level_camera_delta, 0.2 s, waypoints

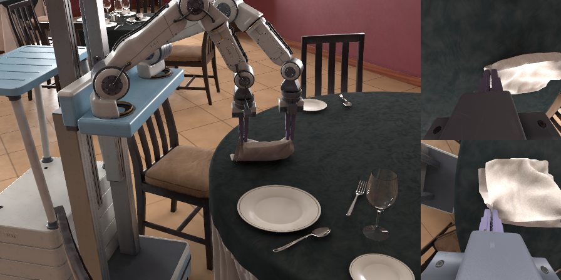R 91 718 1486, 0 99 15, 100 0 0, 3. L 255 716 1488, 0 100 -3, -100 0 1, 3. Camera 839, -2 44 90, 100 4 0

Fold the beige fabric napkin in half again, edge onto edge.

R500534467501501499497 L500535466499500499503
